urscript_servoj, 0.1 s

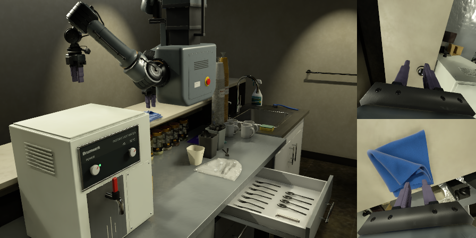R joints 119 35 -115 134 -68 11 18, 344 -147 1222, 0 0 -100, -21 -98 0, 30. L joints 153 39 -135 106 -80 44 -131, 443 289 1432, 0 0 -100, -100 6 0, 36. Torso joints 631. Base. Camera -846 1318 1667, 54 -80 -27, -83 -56 -2
servoj([2.0769, 0.6032, -2.0153, 2.3369, -1.1842, 0.1976, 0.3192]) # right
rq_move(173) # right
servoj([2.6719, 0.6808, -2.3592, 1.8584, -1.3971, 0.7601, -2.2915]) # left
rq_move(157) # left
set_torso([0.631])
set_base([0.000, 0.000, 0.0000])

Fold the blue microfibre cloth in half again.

servoj([2.0680, 0.5064, -1.9799, 2.3031, -1.1697, 0.2178, 0.5388]) # right
set_base([0.000, 0.000, 0.0001])
